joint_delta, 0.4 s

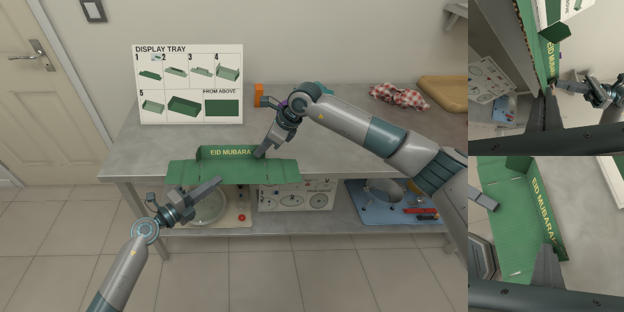R joints 65 31 -67 93 -106 76 -10, 682 -84 901, 16 37 -91, 91 -41 0, 0. L joints -1 15 -15 107 -97 31 25, 595 52 861, 68 -73 0, 0 0 100, 1. Torso joints 726. Base. Head 0 46. Camera 136 0 1452, 69 0 -72, 0 -100 0

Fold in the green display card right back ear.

R505516505546503515531500 L500501500500499501501499 B500500500
